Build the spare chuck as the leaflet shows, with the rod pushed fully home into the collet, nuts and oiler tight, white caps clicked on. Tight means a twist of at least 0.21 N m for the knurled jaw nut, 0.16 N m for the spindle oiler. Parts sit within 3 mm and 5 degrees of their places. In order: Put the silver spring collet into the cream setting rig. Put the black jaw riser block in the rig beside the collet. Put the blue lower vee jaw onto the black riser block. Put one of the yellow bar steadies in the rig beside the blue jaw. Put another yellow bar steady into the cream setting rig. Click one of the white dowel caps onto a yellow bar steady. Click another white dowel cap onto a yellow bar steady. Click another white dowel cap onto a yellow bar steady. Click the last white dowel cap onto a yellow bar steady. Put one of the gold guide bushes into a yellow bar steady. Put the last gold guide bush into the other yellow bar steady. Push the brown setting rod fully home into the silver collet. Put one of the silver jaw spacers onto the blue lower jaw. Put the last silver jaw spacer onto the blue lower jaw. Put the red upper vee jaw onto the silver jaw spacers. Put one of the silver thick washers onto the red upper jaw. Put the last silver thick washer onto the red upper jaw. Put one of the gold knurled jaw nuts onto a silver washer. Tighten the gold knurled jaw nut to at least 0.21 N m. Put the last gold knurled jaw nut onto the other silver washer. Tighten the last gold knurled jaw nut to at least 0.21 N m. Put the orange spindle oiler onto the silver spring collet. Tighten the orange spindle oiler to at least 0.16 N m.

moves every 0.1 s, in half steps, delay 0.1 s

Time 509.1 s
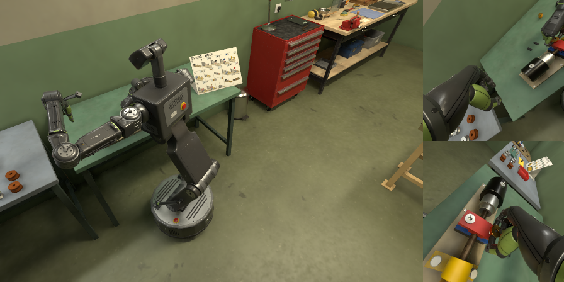C546 R364765570500600500417501444012t516528606i518565607m506544571r490540563l479540556e442733629 L315710496500600500548500412014t515473624i515433625m506457574r490460566l479461559e356687410

R502496503500538500500t503516494m500500497r500500497l500500498
R502498503501536502500i503485493m500500497r500500497l500500498
R500498504501536502500
R502498503500538500500i503484493m500500497r500501497l500501498
R504498502500536500500
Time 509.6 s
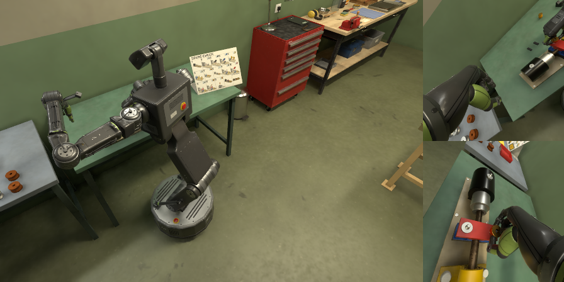C546 R364765570500600501402500478012t514528606i518566607m506544566r490540558l479540553e442737626 L315710496500600500548500412014t515473624i515433625m506457574r490460566l479461559e355687410

R502498503500522500500
Rt506516493m500501498r500501499l500501499
hold
hold
Rt503509497i501492497
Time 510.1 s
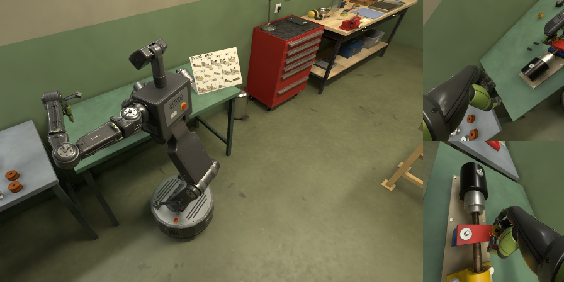C546 R364765570500600501401500487012t514528606i518566607m506545563r490541557l478542551e441739625 L315710496500600500548500412014t515473624i515433625m506457574r490460566l479461559e355687410

Rt499500500i500499500m500499501
Rt499498500i500502500
Rt499496500i499503500
R503500501t501493500i499506500m500500503r500499502l500499502
Rt502493500i498506500m500500506r500497503l500499503
Rt503497500i499503500m500500506r500499506l501498505
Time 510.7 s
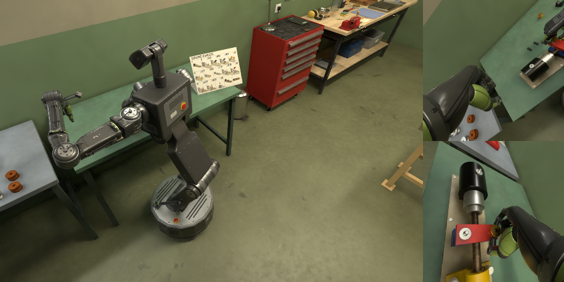C546 R364765571500600501401500488022t514520607i517572608m506544567r490540558l478541553e441739625 L315710496500600500548500412014t515473624i515433625m506457574r490460566l479461559e355687410

Rt502500500m500500506r500500504l500500503
Rm500500505r500500503l500500503
Rr500500502l500500502
R503498501500494500500r500500502
R503498501500486500500r500500502l500500501
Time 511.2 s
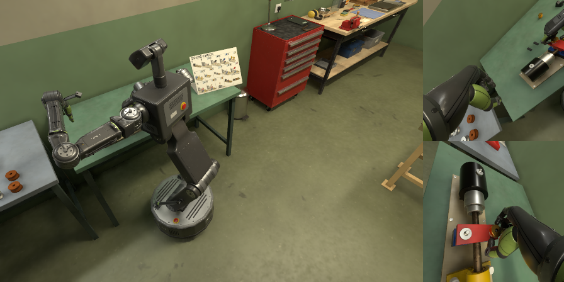C546 R364765570500600501401501487023t516520607i517573608m506543574r490539564l478540558e441739625 L315710496500600500548500412014t515473624i515433625m506457574r490460566l479461559e355687410

R503498501500478500500
R501498502500470500500r500501502l501499502
R501498502500466500500
R503498501498466501500
R503498501498468501500
